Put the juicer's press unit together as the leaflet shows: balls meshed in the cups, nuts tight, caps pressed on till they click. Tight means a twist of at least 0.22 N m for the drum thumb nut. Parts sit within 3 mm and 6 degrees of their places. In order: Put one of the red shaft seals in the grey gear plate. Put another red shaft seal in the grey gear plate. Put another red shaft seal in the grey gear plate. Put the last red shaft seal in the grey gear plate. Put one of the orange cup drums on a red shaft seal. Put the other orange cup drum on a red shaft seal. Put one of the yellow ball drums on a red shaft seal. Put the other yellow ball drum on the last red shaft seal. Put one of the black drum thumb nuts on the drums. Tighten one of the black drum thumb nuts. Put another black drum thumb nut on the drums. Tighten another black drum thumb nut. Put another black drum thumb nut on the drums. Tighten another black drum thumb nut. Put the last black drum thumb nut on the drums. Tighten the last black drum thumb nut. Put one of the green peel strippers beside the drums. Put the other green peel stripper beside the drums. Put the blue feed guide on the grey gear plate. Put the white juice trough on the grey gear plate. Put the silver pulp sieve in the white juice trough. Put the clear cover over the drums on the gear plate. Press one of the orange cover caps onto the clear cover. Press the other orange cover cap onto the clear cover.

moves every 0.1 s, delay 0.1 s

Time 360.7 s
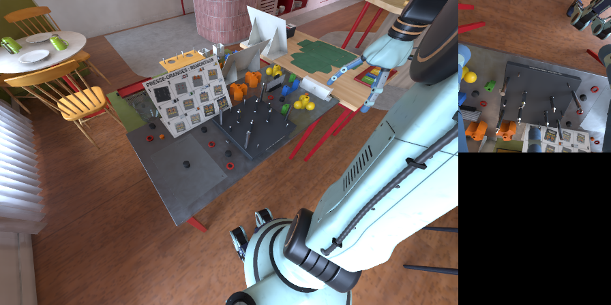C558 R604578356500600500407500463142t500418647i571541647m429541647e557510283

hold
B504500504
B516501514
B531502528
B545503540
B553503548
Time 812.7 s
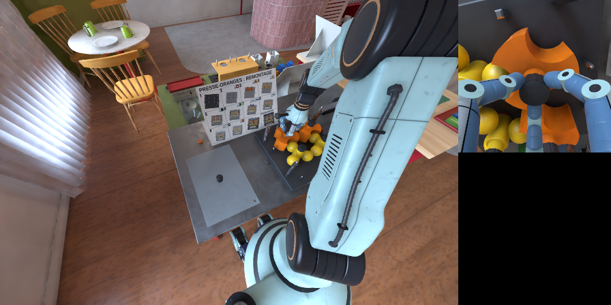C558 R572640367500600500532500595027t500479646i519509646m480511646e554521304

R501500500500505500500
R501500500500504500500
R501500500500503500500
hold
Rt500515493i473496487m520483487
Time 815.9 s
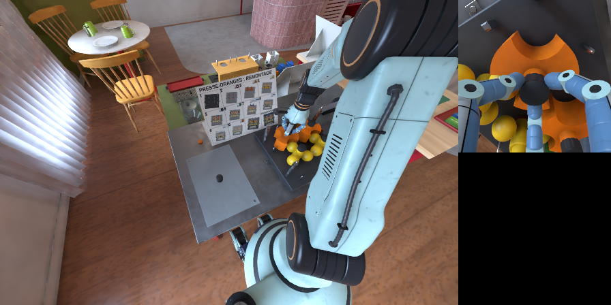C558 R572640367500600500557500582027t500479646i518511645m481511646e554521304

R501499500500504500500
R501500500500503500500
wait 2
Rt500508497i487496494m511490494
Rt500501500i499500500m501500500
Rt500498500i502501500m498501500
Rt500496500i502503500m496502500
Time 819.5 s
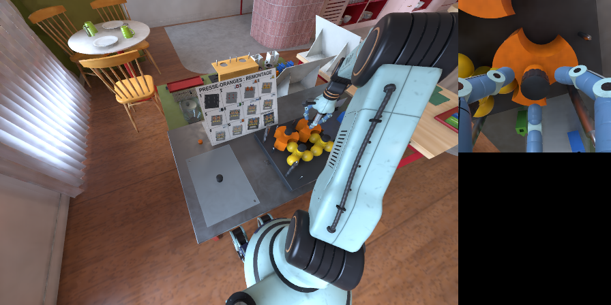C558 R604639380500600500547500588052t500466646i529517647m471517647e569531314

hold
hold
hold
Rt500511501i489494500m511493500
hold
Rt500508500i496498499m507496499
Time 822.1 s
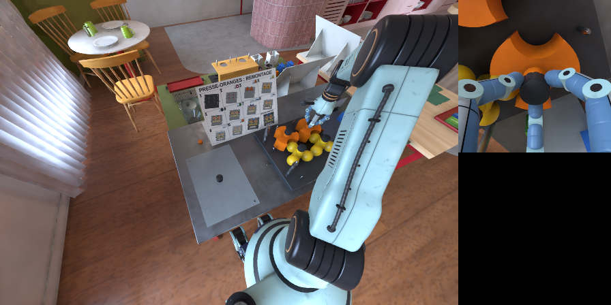C558 R604641380499600500559500581027t500478646i520509646m483512646e569532315

R499499501500503500500i474490486m519485488
hold
hold
R499499501500503500500i474491486m518484488
R499499500500505500500
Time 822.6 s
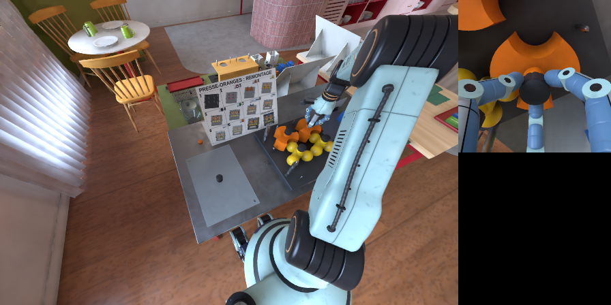C558 R604641380499600500562500578027t500478646i520509646m483512646e569532315

R499499501500505500500
R499499501500505500500t500516492i474493487m517483488
hold
hold
Rt500512495i480495491m513486492
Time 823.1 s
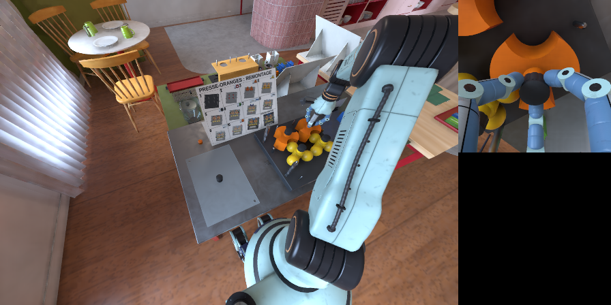C558 R604641380499600500567501574027t500478646i520508646m483512646e569532315

Rt500504499i493498498m505495498
Rt500499500i501501500m499500500
R500499500t500497500i503502500m498501500
Rt500495500i504503500m496502500
Rt500489500i509507500m489504500
Rt500491500i507507500
Rt500495500m493502500
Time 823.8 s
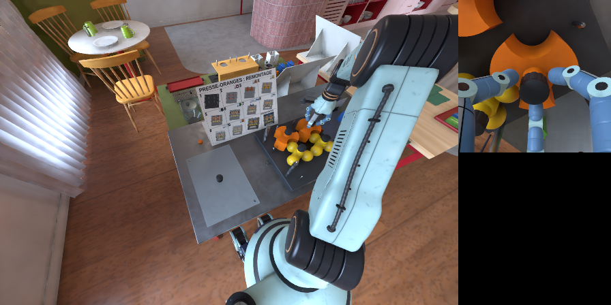C558 R604640380499600500568500573044t500469646i527513646m475516647e569532315

hold
hold
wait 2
R500495500
R499489499
R497482498
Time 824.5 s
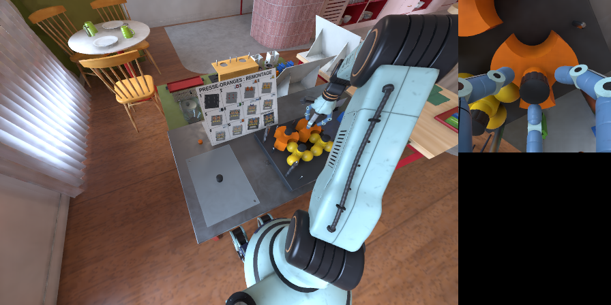C558 R604639380499600500568501573052t500466646i530517646m471517647e569532314

R494477496
R488474492
R484474488
R484476488500500499500
R485480490
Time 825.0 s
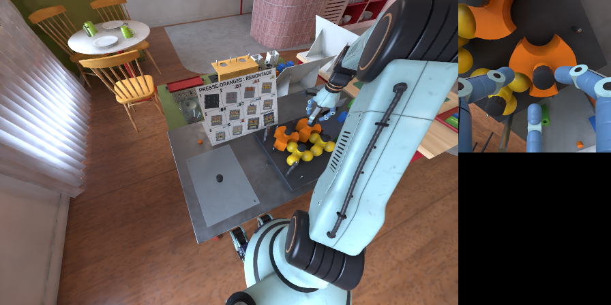C558 R599627377499600500568500573052t500466646i530517646m471517647e565525307

R488485492
R492489495
R496494497
hold
hold
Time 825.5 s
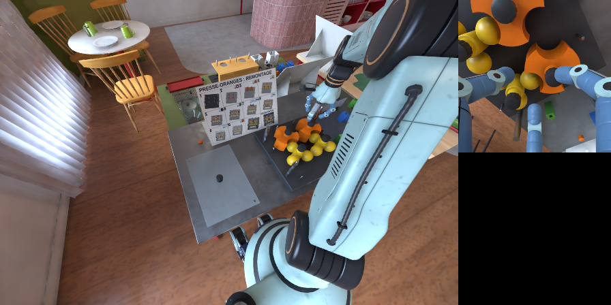C558 R593620373500600500568499573052t500466646i530517646m471517647e560520301

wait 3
B500499500
B500497500
B500494500
B500491500
B500489500
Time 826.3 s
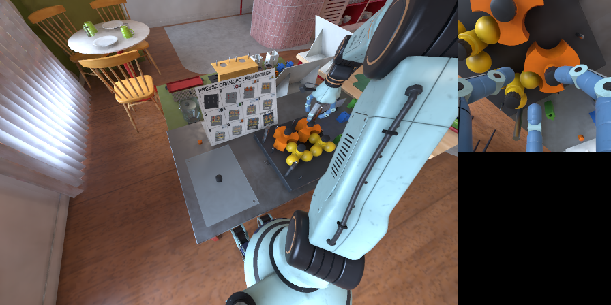C558 R593619373500600500568500573052t500466646i530517646m471517647e561520302

B500486500
B499484500
B499482500
B500480500
B500478499
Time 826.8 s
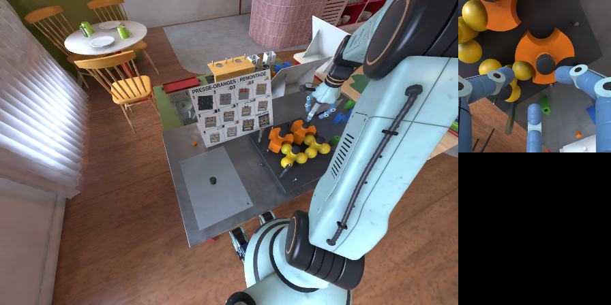C558 R593620373500600500568500573052t500466646i530517646m471517647e560520301

B499476499
B499474500
B500472500
B500471500
B499469500
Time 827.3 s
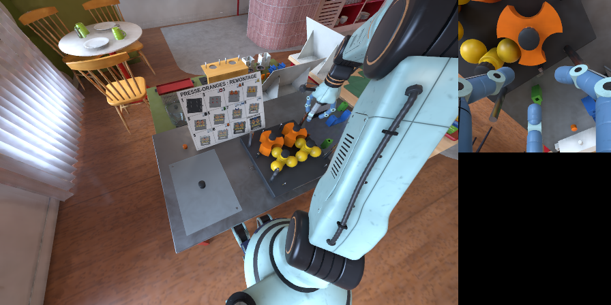C558 R593620373500600500568500573052t500466646i530517646m471517647e560520302

R500500500 B499467500
B499466499
B499464499
B500464500
B500463500
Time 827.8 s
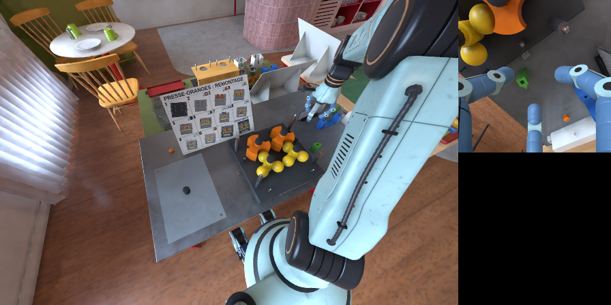C558 R593620373500600500568500573052t500466646i530517646m471517647e560520301

B499462499
B499461499
B499460500
B499460500
B499460500
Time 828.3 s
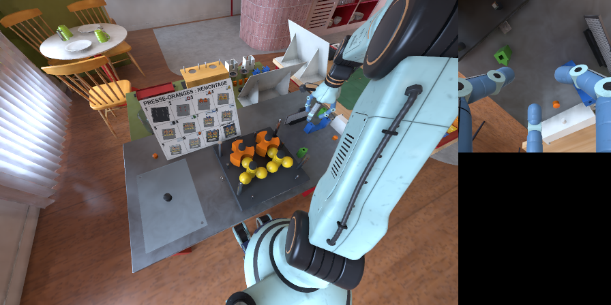C558 R593620373500600500568500573052t500466646i530517646m471517647e560520302

B499461499
B499460499
B500460500
B500461500
B499462499
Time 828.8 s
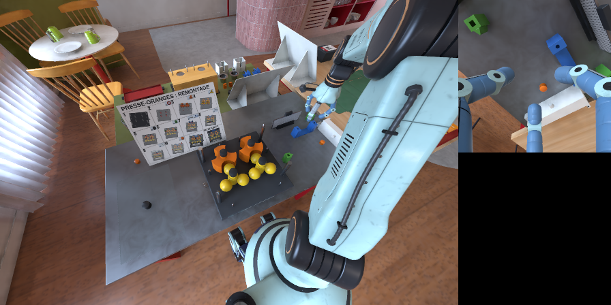C558 R593620373500600500568500573052t500466646i530517646m471517647e560520302

B499463499
B499463500
B499464500
B499466500
B500467500
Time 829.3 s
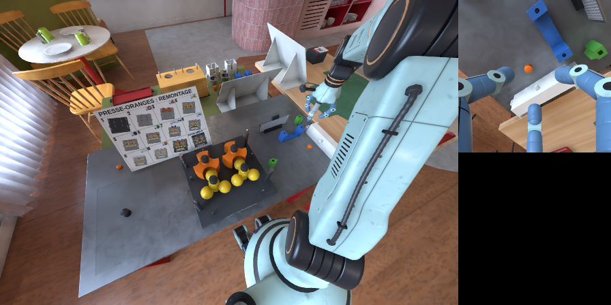C558 R593620373500600500568500573052t500466646i530517646m471517647e560520301

B500469499
B499470499
B499471500
B500473500
B500475500
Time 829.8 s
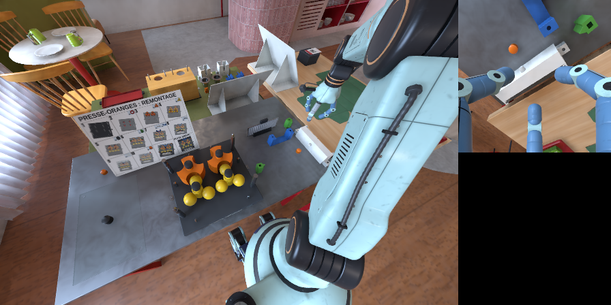C558 R593620373500600500568500573052t500466646i530517646m471517647e560520302

B499477500
B499479500
B500481499
B500484499
B500486500
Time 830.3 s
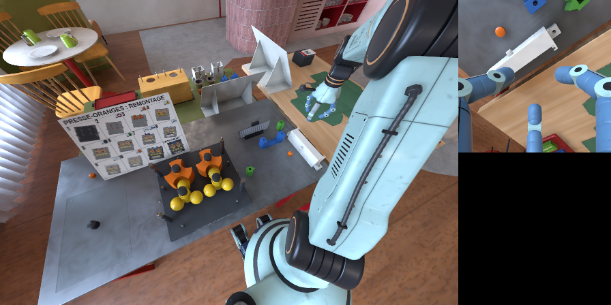C558 R593620373500600500568500573052t500466646i530517646m471517647e560520302

B500489500
B500491500
B499494500
B500496500
hold
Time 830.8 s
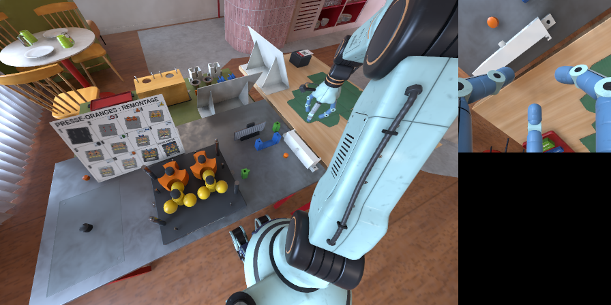C558 R593620373500600500568500573052t500466646i530517646m471517647e560520301

hold
hold
hold
hold
hold
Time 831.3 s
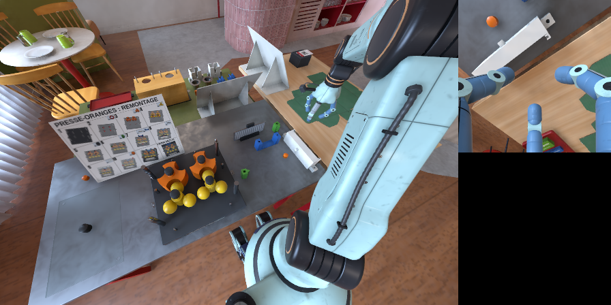C558 R593620373500600500568500573052t500466646i530517646m471517647e560520302

R494500497500496500500
R488500493500492500500
R482501489500488500500
R476501486500484500500
R469502482500480500500
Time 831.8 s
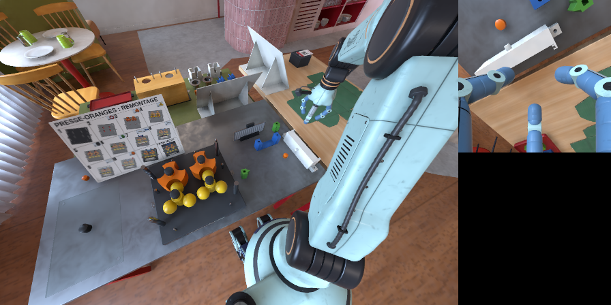C558 R587620370500600500557500582052t500466646i530517646m471517647e558518299

R464502479500477500500t500499500m499500500
R464502478499476500500
R465502478499475501500
R466503479499475501500
R466503478500476500500
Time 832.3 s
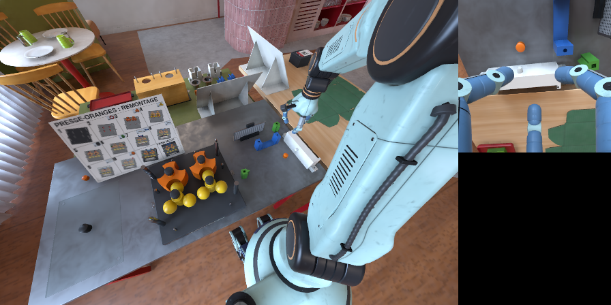C558 R568621358500600500516500599053t500465646i530517646m470517647e550512288

R465503478500476500500
R464502478499476501500
R464502478499476501500
R465503477499476501500
R465503477500476501500
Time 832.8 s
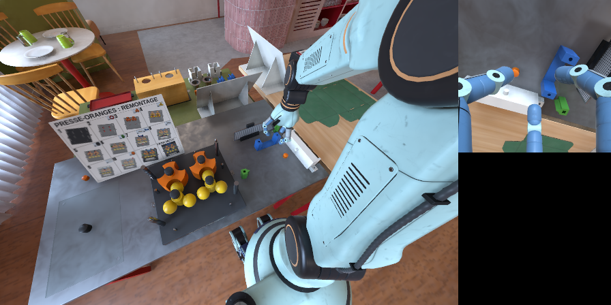C558 R549623346501600500470500595053t500465646i530517646m470517647e544508277

R464502478500476501500
R464503478499476501500
R465506477499475500500
R467512476500476500500
R470520476500479501500
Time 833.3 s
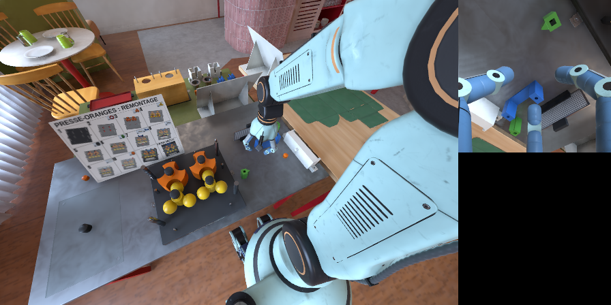C558 R529625334501600500430501572053t500465646i530517646m470517647e543506269

R476530477499483501500
R483537481499489501500
R491537488499494501500
R496533494500497501500
R498524498
